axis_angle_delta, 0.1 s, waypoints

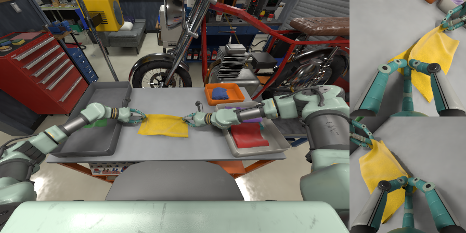R 523 -65 913, 42 69 -59, 29 -72 -63, 0, tips 0 -9 148, 3 5 147, -4 6 146. L 542 197 916, 32 -74 -59, -39 -67 63, 5, tips 0 12 147, 8 -5 148, -8 -5 147. Base. Head 0 52. Camera 102 1 1486, 61 0 -79, 0 -100 0

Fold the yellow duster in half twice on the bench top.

right position: 0.0 0.0 0.0; gripper: 1.0; thumb: 0.0 1.8 -1.0; index: -1.8 -1.3 -1.3; middle: 1.6 -1.3 -1.2
left position: 0.0 0.0 0.0; gripper: 1.1; thumb: 0.0 0.5 -0.1; index: 0.2 -0.1 -0.1; middle: -0.3 -0.1 0.0
base: 0.0 0.1 0.0
head: -0.1 0.0
